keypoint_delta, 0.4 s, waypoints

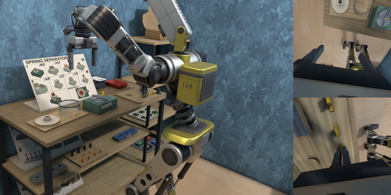R 23 546 1595, 0 100 0, 79 0 -61, 5. L -257 241 1061, 0 100 0, 62 0 79, 110. Base. Camera 573, 3 33 94, 100 -8 0

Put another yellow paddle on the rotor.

R498409496504500498497500504 B500500500
